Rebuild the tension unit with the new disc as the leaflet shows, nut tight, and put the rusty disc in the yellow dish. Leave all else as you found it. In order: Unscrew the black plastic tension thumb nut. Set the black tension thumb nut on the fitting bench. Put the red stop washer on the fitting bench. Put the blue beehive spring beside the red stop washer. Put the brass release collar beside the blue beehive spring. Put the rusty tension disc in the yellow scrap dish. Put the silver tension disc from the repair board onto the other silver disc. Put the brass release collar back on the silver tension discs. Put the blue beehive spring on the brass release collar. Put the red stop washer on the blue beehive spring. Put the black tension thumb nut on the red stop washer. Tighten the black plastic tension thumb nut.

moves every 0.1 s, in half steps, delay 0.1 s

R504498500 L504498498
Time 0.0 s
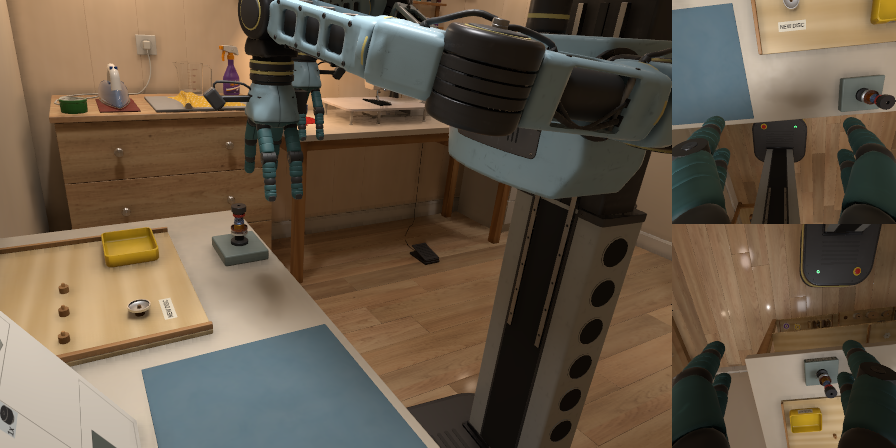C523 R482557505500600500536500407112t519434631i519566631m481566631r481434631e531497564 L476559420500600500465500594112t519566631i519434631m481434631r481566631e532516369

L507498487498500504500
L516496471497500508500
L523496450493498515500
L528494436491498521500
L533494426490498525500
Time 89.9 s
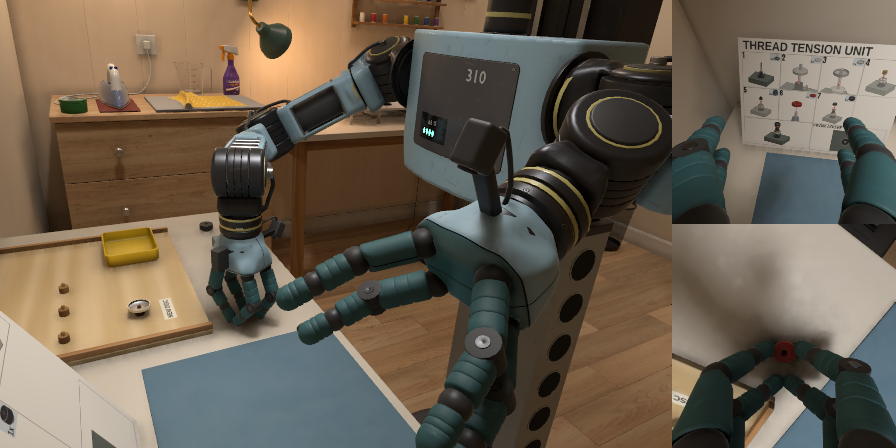C523 R467609406500600500583500445017t519484631i519517631m481506628r481492628e467558483 L501550304425547453446500584112t519566631i519434631m481434631r481566631e618523322

Rt500502499i500497499m500499500
Rt500499500i500501500m500501500r500499500
Rt500497500i500503500m500503500r500497500
Rt500495500i500505500m500505500r500495500
Rt500493500i500507500m500512502r500490502
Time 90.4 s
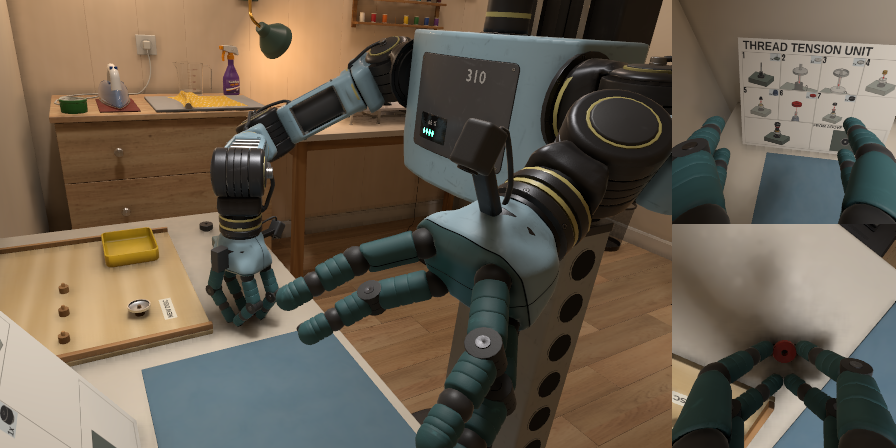C523 R467609406500600500583500445022t519482631i519519631m481508628r481491628e467558483 L501550304425547453446500584112t519566631i519434631m481434631r481566631e618523322

Rt500493500i500507499m500512502r500489502
Ri500506499m500510502r500491502
Rt500497500i500501500
R502498502i500497500m500504501r500496501
R502496502
Rt500501501
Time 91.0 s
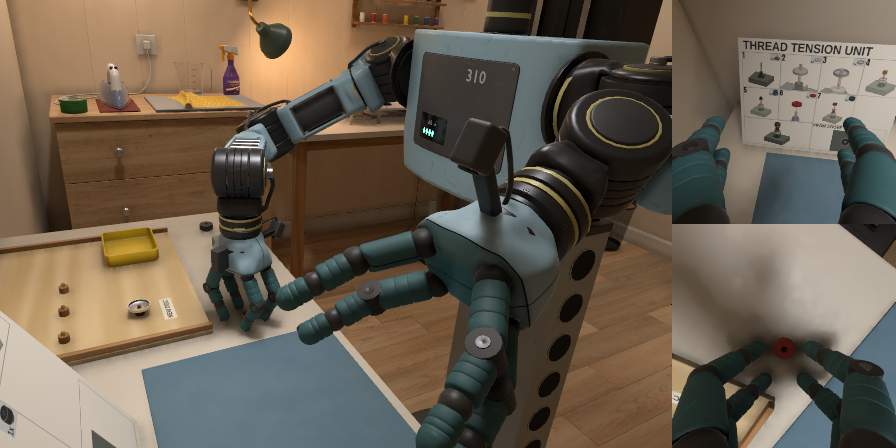C523 R467609406500600500583500445035t519474631i519526631m481521630r481479630e467558483 L501550304425547453446500584112t519566631i519434631m481434631r481566631e618523322

Rt500503500
hold
hold
R500492502
R500482502t500504499i500495499m500495499r500505499
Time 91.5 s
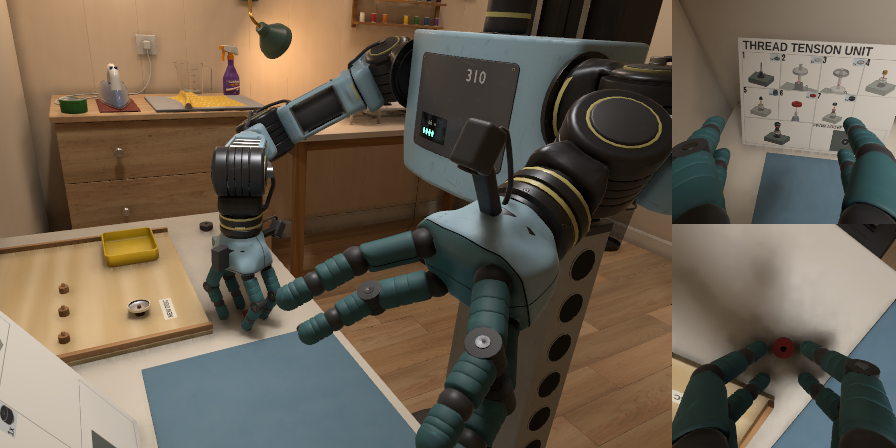C523 R467608406500600500583500445031t519476631i519523631m481523631r481477631e467558483 L501550304425547453446500584112t519566631i519434631m481434631r481566631e618523322

R500472502t500499500i500501500m500501500r500499500
R500466504t500503499i500496499m500495499r500505499
R501462508t500500501i500501501m500501501r500499501
R499458512
R496454524i500501501
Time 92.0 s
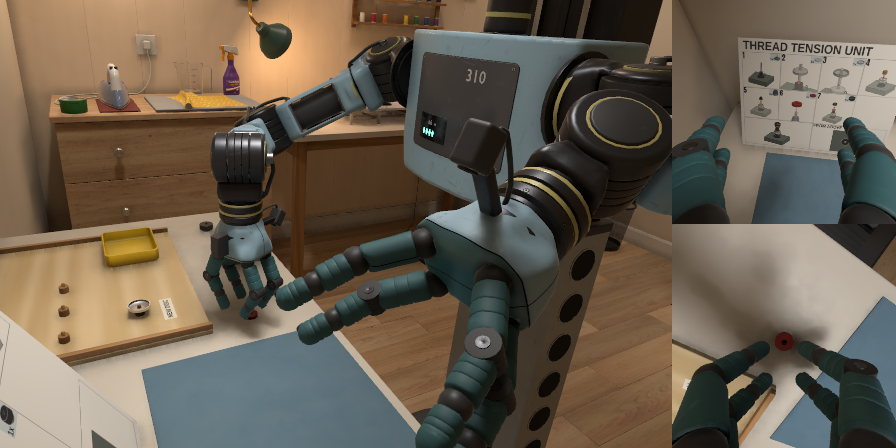C523 R467603407500600499583500445026t519479631i519521630m481520631r481479631e466557483 L501550304425547453446500584112t519566631i519434631m481434631r481566631e618523322

R493450537
R488448551
R484448561e486458553
R483452569
R483458573502500500500
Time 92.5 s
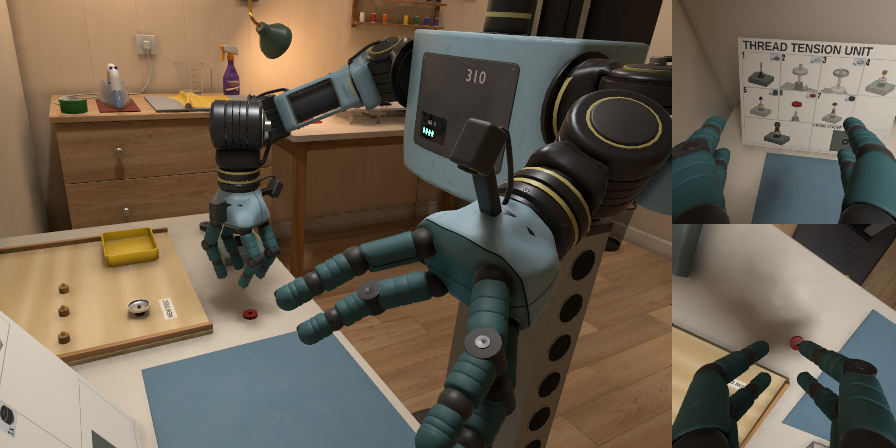C523 R465593415500600499583500445028t519478631i519522631m481522631r481478631e464553489 L501550304425547453446500584112t519566631i519434631m481434631r481566631e618523322

R483464577
R482466581
R482468585
R480470588
R482474589
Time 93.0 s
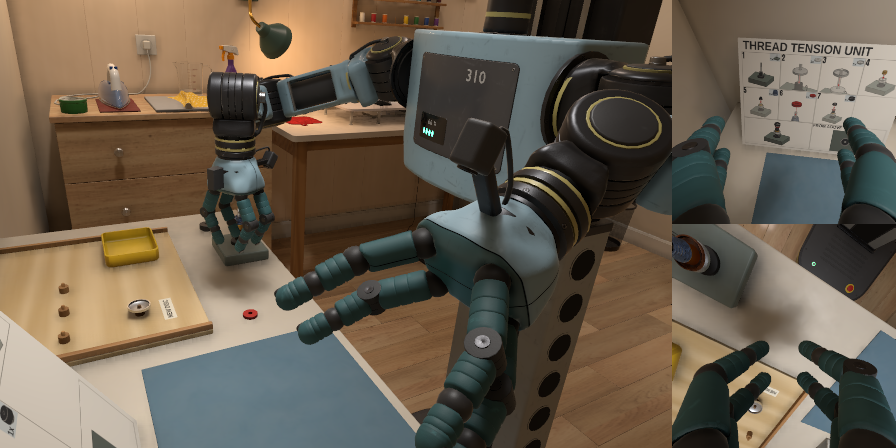C523 R461586429500600499584500445028t519478631i519522631m481522631r481478631e464546503 L501550304425547453446500584112t519566631i519434631m481434631r481566631e618523322

R482478587
R482482583
R482488579
R481490575
R481492572
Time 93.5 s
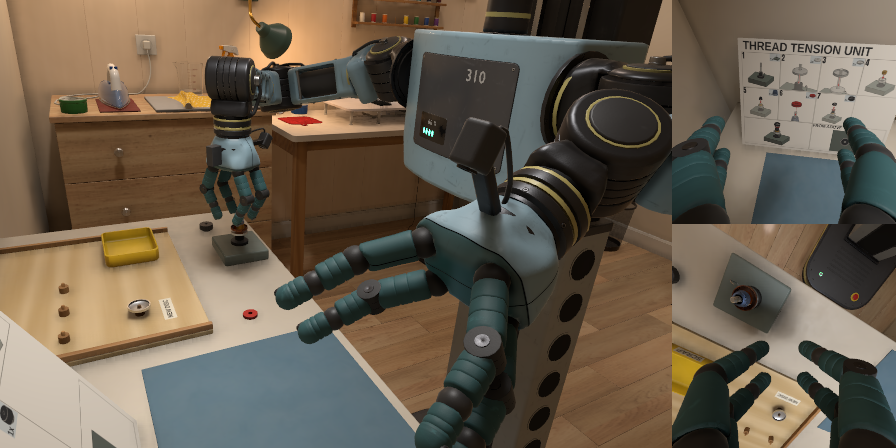C523 R457583445500600499584500445028t519478631i519522631m481522631r481478631e470541519 L501550305425547453446500584112t519566631i519434631m481434631r481566631e618523322

R482494563
R484500557
R487508549
R489514541
R492516533
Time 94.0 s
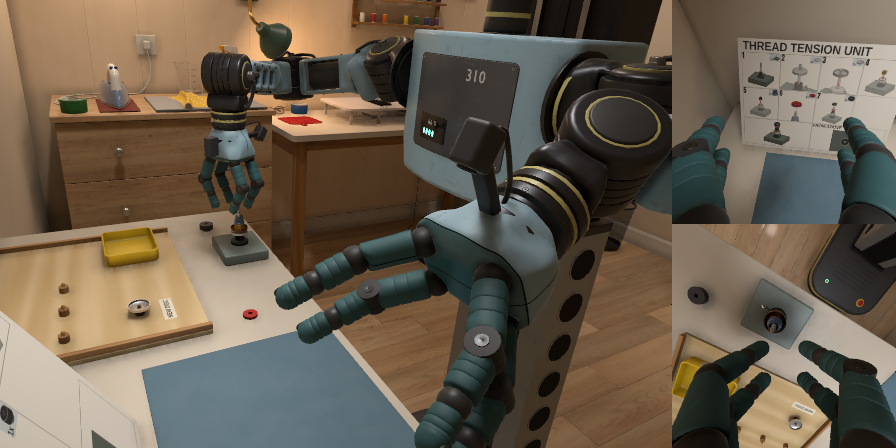C523 R454583457500600500584500445028t519478631i519522631m481522631r481478631e476535529 L501550305425547453446500584112t519566631i519434631m481434631r481566631e618523322

R494516526500500502500
hold
R499506510
hold
hold
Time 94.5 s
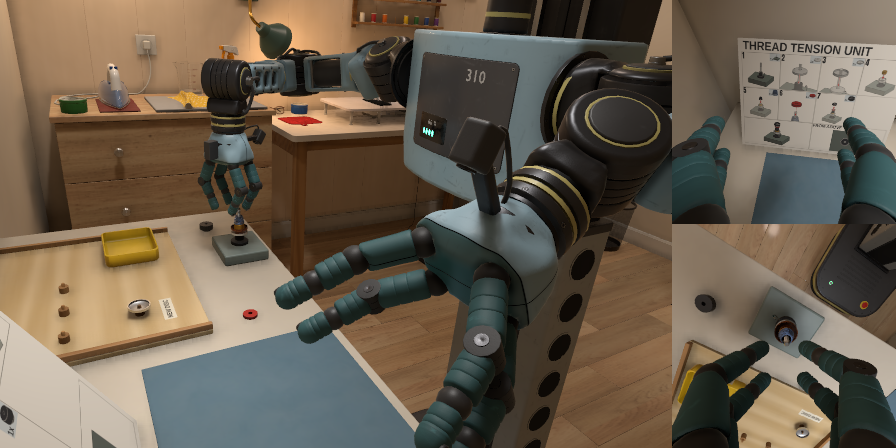C523 R452585461499600500584500445028t519478631i519522631m481522631r481478631e479534533 L501550305425547453446500584112t519566631i519434631m481434631r481566631e618523322

hold
R502510500
R504522500
R504530498
R504532498502500500500
R504528498
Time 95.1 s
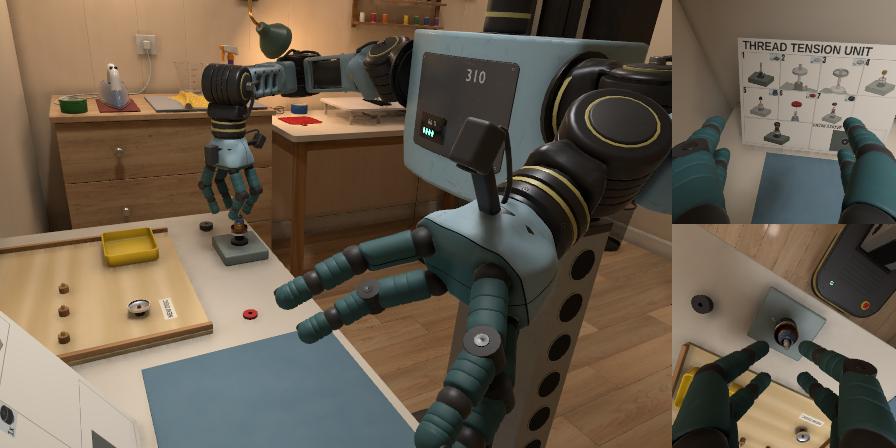C523 R453588461499600500584500445028t519478631i519522631m481522631r481478631e479534533 L501550305425547453446500584112t519566631i519434631m481434631r481566631e618523322

R504524498
R504516498
R504510500
hold
hold
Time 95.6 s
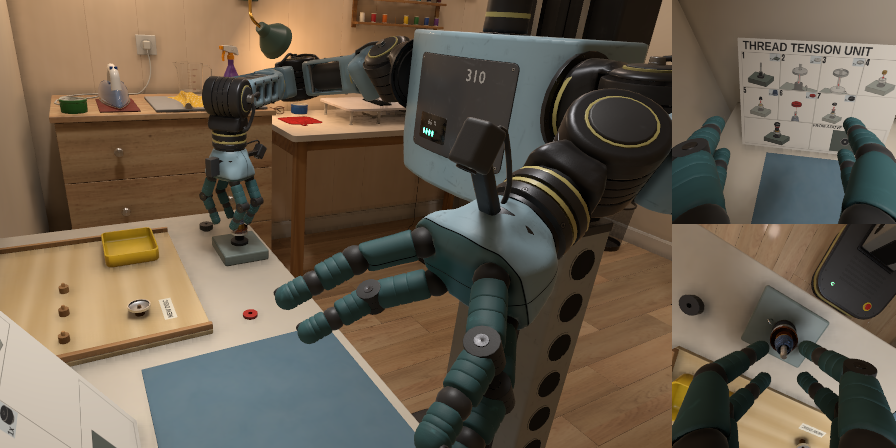C523 R453592460500600501584501445028t519478631i519522631m481522631r481478631e479536532 L501550305426547453446500584112t519566631i519434631m481434631r481566631e618523322

hold
hold
Rt500511500i500489500m500489500r500511500
R502502500t500504499i500495499m500494499r500506499
Rt500504500i500496500m500496500r500504500
Rt500505500i500495500m500495500r500505500
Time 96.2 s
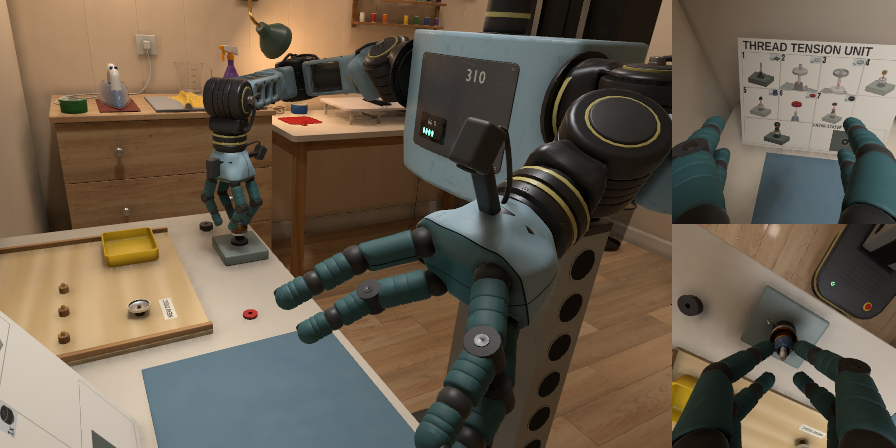C523 R453593460499600501584501445016t519484631i519516631m481516631r481484631e479536532 L501550305426547453446500584112t519566631i519434631m481434631r481566631e618523322

Rt500505499i500495499m500495499r500505499
Rt500507497i500490496m500491496r500509496
Rm500492496r500508496
Rt500507498i500490496m500492497r500508497
Rm500495499r500505499
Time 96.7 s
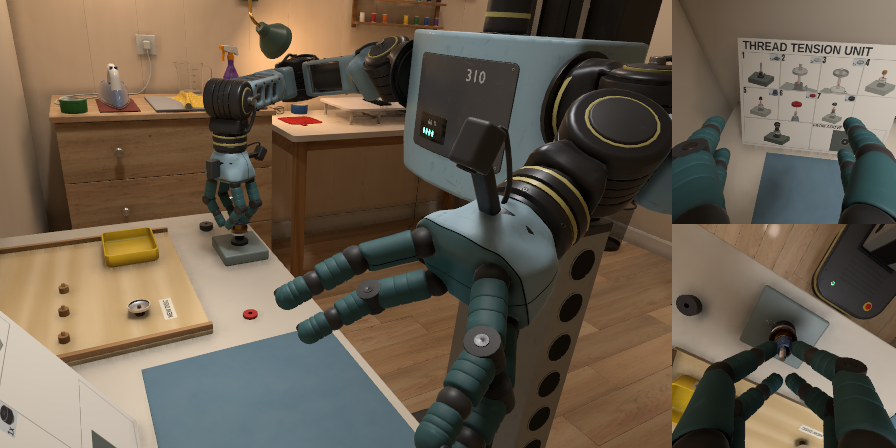C523 R453593460500600501584501445010t519487630i519514630m481508628r481492628e479536532 L501550305426547453446500584112t519566631i519434631m481434631r481566631e618523322

hold
hold
hold
R500498502
R500496502
R500492502
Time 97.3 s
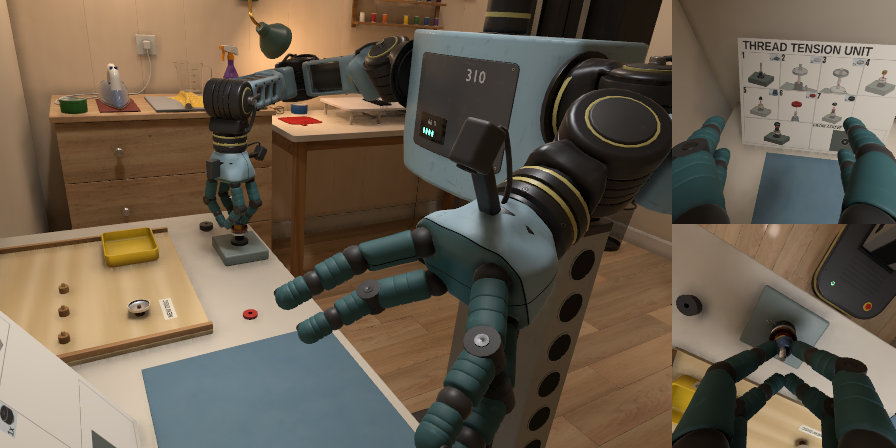C523 R453593460500600501584501445009t519488631i519514630m481506629r481493629e479536532 L501550305426547453446500584112t519566631i519434631m481434631r481566631e618523322

R500486500
R500484500
R500482500
R500482500
R500482502
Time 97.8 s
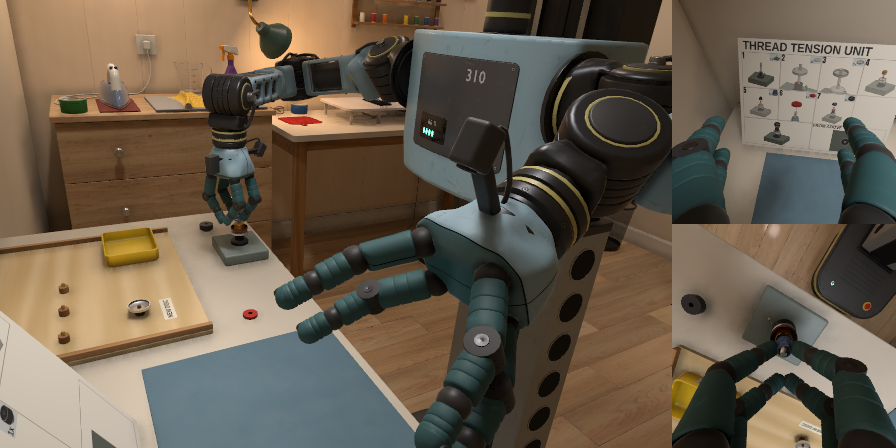C523 R453591460499600501584501445009t519488631i519514630m481506629r481493629e479536532 L501550305426547453446500584112t519566631i519434631m481434631r481566631e618523322

R502484502
R502484502
R502484502
R502482502
R502482500
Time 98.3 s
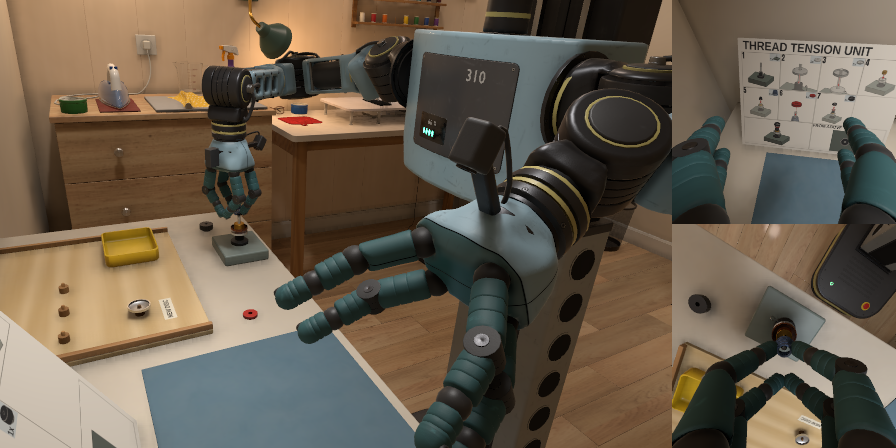C523 R453588460499600501584501445009t519488631i519514630m481506629r481493629e479535532 L501550305426547453446500584112t519566631i519434631m481434631r481566631e618523322

R502482500
R502484500
R502484500
R502486502
R502488502
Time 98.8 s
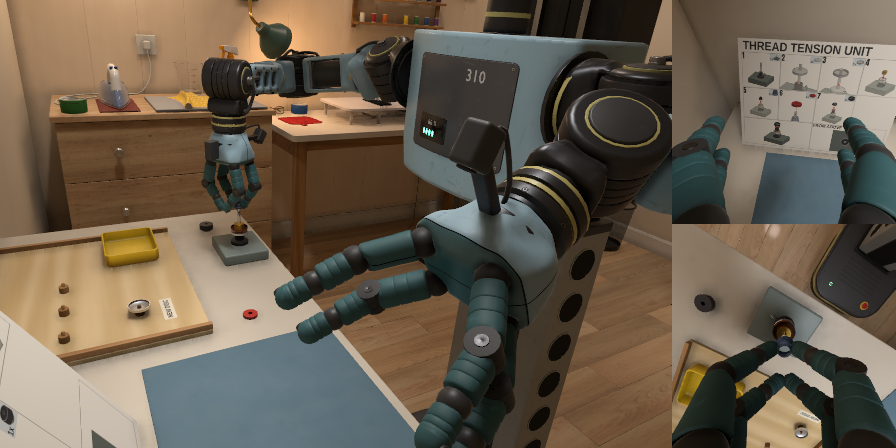C523 R453584460499600501584501445009t519488631i519514630m481506629r481493629e478534532 L501550305426547453446500584112t519566631i519434631m481434631r481566631e618523322

R502490502
hold
hold
hold
R500500500
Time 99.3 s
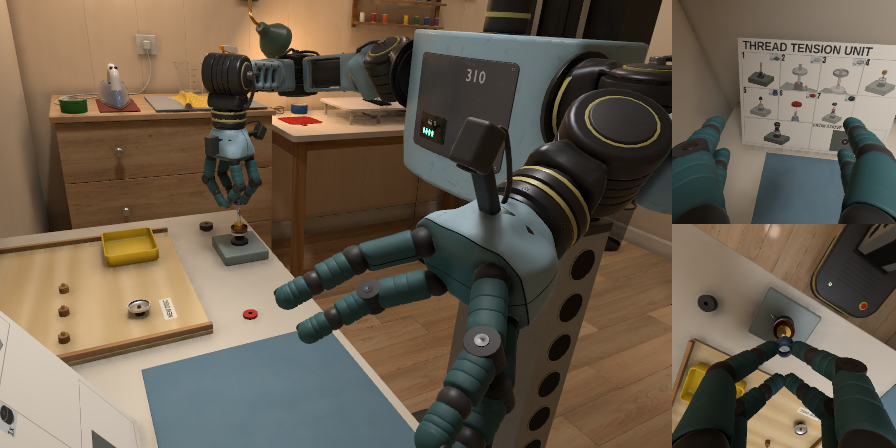C523 R453583460500600501584501445009t519488631i519514630m481506629r481493629e478534532 L501550305426547453446500584112t519566631i519434631m481434631r481566631e618523322

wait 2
R504500496
R507498487
R512498477
R516496469
R519498461e476512472
R523500454498500498500
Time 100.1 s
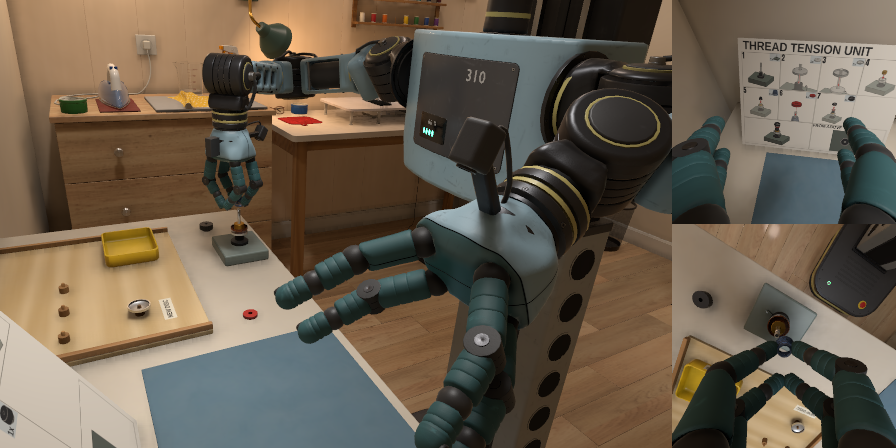C523 R454583457499600501584501445009t519488631i519514630m481506629r481493629e477535530 L501550305426547453446500584112t519566631i519434631m481434631r481566631e618523322

R526504446
R532510440
R533516432
R537524427
R537530427
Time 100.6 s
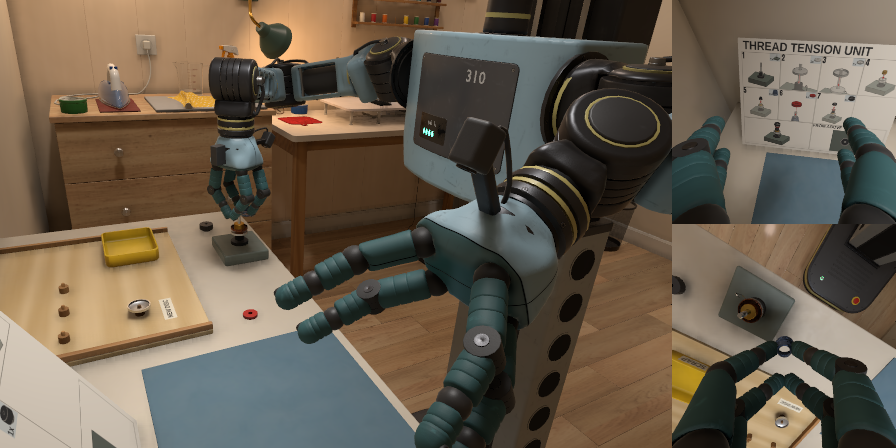C523 R459584447500600500584500445009t519488631i519514630m481506629r481493629e471539521 L501550305426547452446500584112t519566631i519434631m481434631r481566631e618523322

R539534427
R535538433
R534542439
R528544448
R523546456
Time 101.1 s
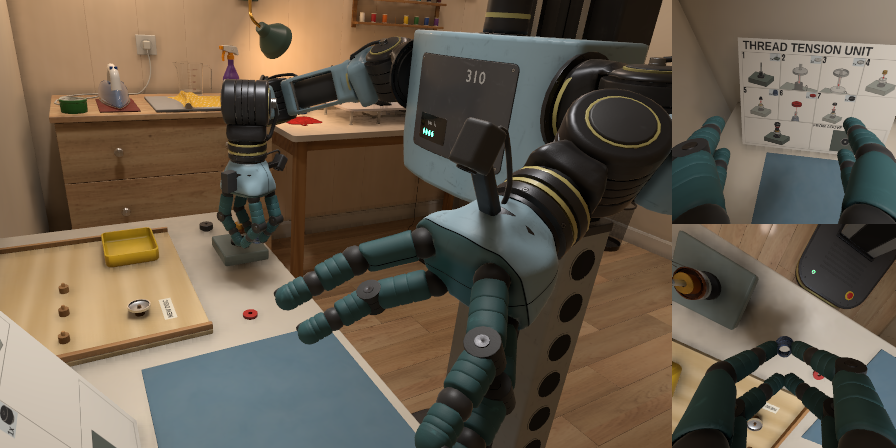C523 R466591433500600500584500445009t519488631i519514630m481506629r481493629e466547508 L501550305426547453446500584112t519566631i519434631m481434631r481566631e618523322

R518548465
R512550473
R511548479
R509546485
R507540489
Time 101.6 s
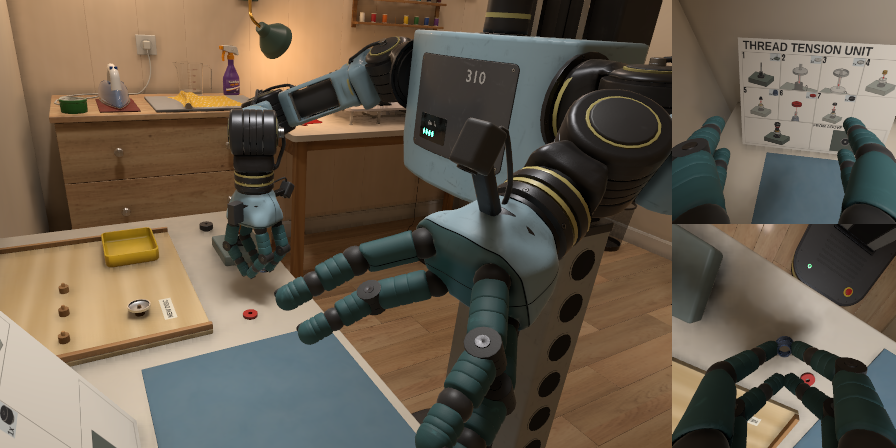C523 R469600426501600500584500445009t519488631i519514630m481506629r481493629e466552502 L501550305426547453446500584112t519566631i519434631m481434631r481566631e618523322

R506532494
R504520496
hold
hold
hold
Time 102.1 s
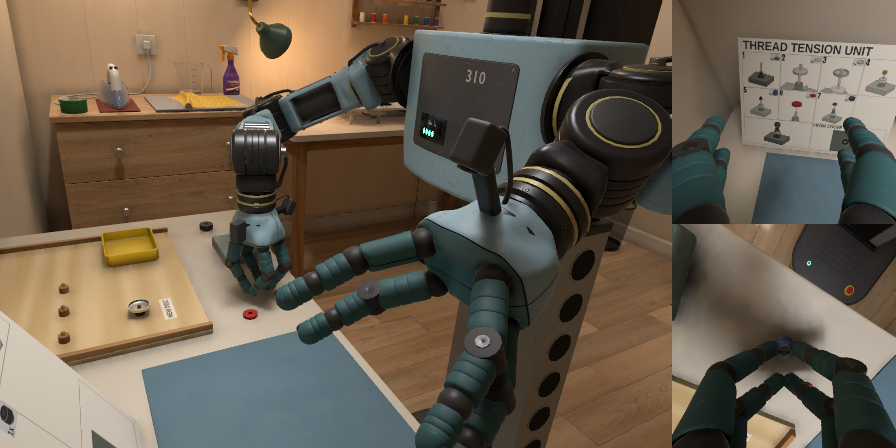C523 R470606424500600500584500445009t519488631i519514630m481506629r481493629e467555500 L501550304426547453446500584112t519566631i519434631m481434631r481566631e618523322

hold
R500500502
R502502502
R502504502
R502506502
R500506502
R500506504
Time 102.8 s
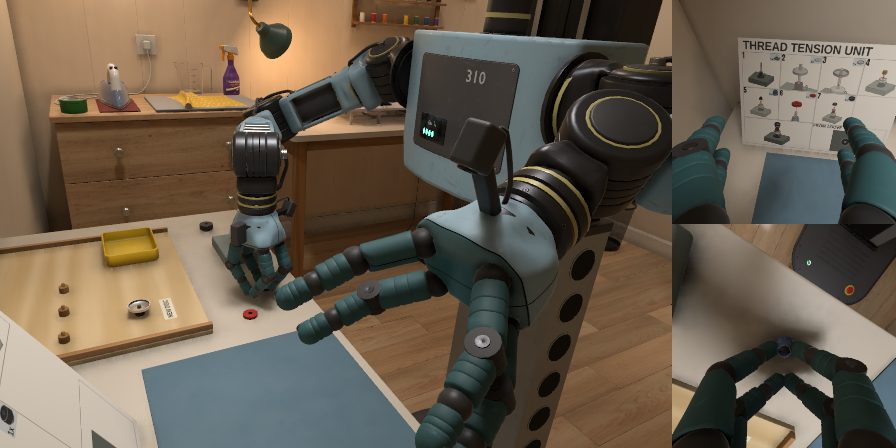C523 R470607424500600500584500445009t519488631i519514630m481506629r481493629e467555500 L501550305425547453446500584112t519566631i519434631m481434631r481566631e618523322

R500506502t500507497i500491497
R502506502
R502506502
R502506502
R500506502
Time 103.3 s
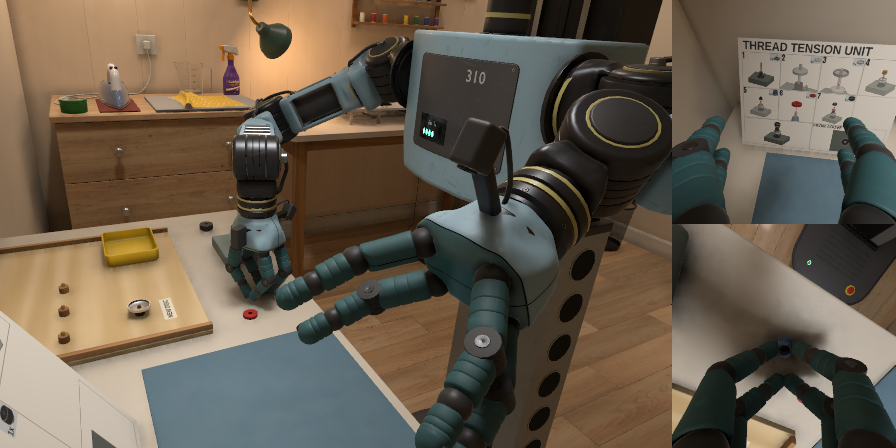C523 R470608424500600500584500445009t519489630i519514631m481506629r481493629e467555500 L501550305425547453446500584112t519566631i519434631m481434631r481566631e618523322

R500506502
R500506502
R500498502
R500498502
hold
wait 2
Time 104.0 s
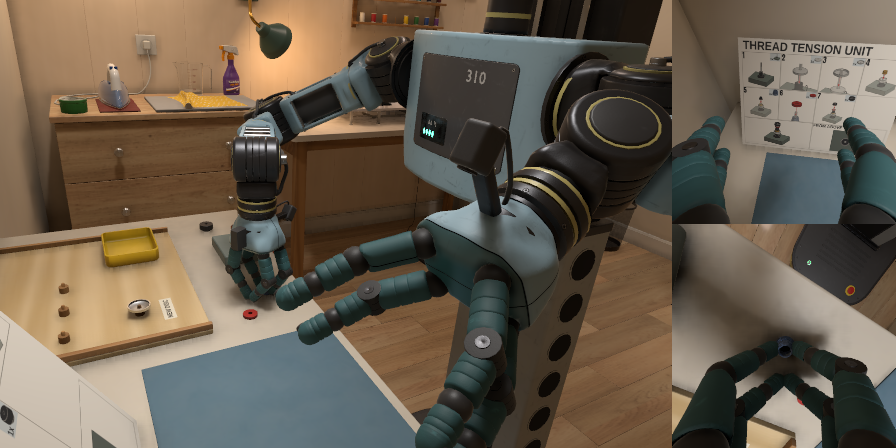C523 R470609424500600500584500445009t519489630i519514631m481506629r481493629e468555500 L501550304426547453446500584112t519566631i519434631m481434631r481566631e618523322

hold
Rt500503499i500494498m500498499r500502499
Rt500501500i500499500m500499500r500501500
Rt500498500i500502500m500502500r500498500
Rt500496500i500504500m500504500r500496500
Rt500492500i500508500m500510501r500490501
Rt500491500i500508500m500512501r500489501
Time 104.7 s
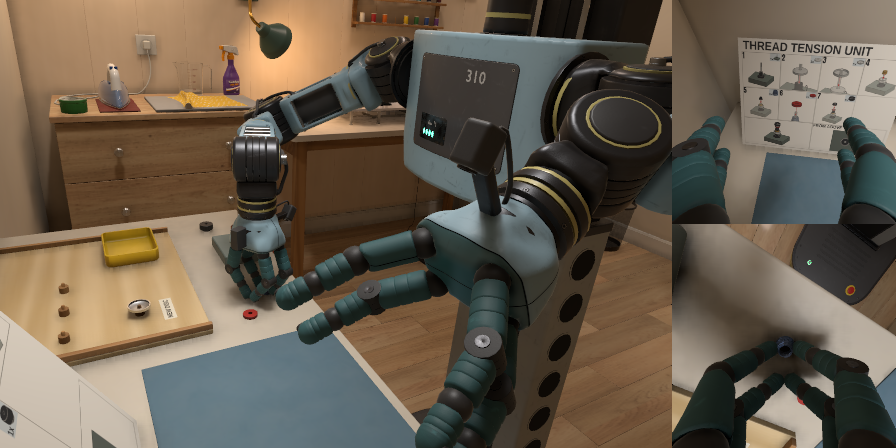C523 R470609424500600500584500445014t519486631i519517631m481508629r481492629e468555500 L501550305425547453446500584112t519566631i519434631m481434631r481566631e618523322

Rt500494500i500504500m500510501r500490501
Rm500506501
Ri500499500m500504501r500496501
hold
hold
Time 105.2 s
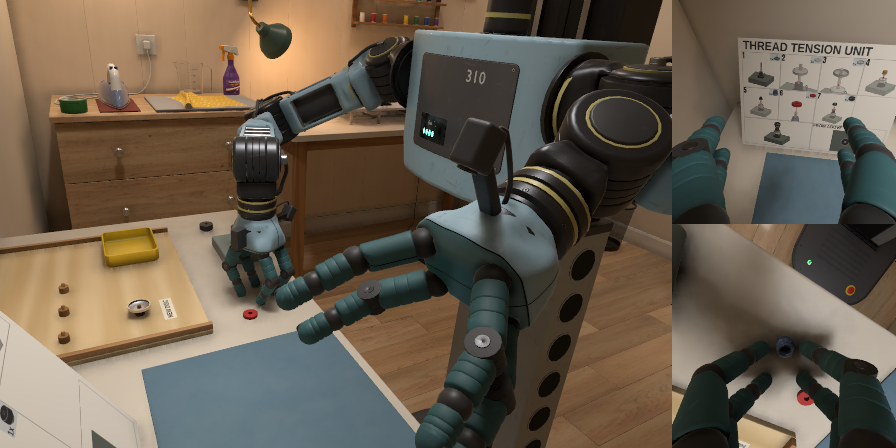C523 R470609424500600500584500445028t519478631i519522631m481521631r481479631e468555500 L501550305425547453446500584112t519566631i519434631m481434631r481566631e618523322

R500492500
R500484500
R500474500
R502466502
R500460504
R500454504
